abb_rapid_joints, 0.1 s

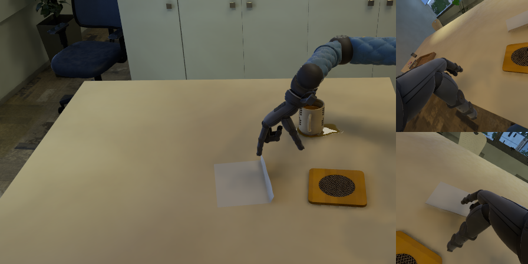R joints 72 71 -61 103 -121 78 -102, 548 -442 87, 9 25 -96, 73 -67 -11, 71, tips 17 -13 122, 29 105 124, 6 44 75, -13 40 67. L joints 91 5 -69 110 54 -116 89, 430 -42 174, 0 0 -100, -100 0 0, 96, tips 17 13 122, 29 -106 124, 6 -107 125, -18 -107 121. Torso joints 405. Camera 1383 420 926, -46 -70 -54, -80 59 -9
T_ROB_R: MoveAbsJ [72.0,71.2,-61.0,102.6,-121.1,78.3,-102.1], vmax, fine, tool0;
T_ROB_R: g_MoveTo 70.9;
T_ROB_R: Set_thumb [16.8,-12.9,121.9];
T_ROB_R: Set_index [29.0,104.9,123.5];
T_ROB_R: Set_middle [5.6,44.1,75.0];
T_ROB_R: Set_ring [-13.1,40.3,66.8];
T_ROB_L: MoveAbsJ [90.5,5.1,-68.9,110.3,54.4,-115.6,89.2], vmax, fine, tool0;
T_ROB_L: g_MoveTo 96.0;
T_ROB_L: Set_thumb [16.9,12.6,122.0];
T_ROB_L: Set_index [29.1,-105.9,123.5];
T_ROB_L: Set_middle [5.6,-106.9,124.6];
T_ROB_L: Set_ring [-18.0,-107.0,121.0];
Set_torso [405.1];

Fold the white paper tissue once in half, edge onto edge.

T_ROB_R: MoveAbsJ [77.6,67.6,-69.4,99.4,-125.6,78.4,-94.2], vmax, fine, tool0;
T_ROB_R: g_MoveTo 71.0;
T_ROB_R: Set_thumb [16.8,-12.6,122.0];
T_ROB_R: Set_index [29.1,104.9,123.5];
T_ROB_R: Set_middle [5.6,44.1,74.9];
T_ROB_R: Set_ring [-13.0,40.3,66.7];
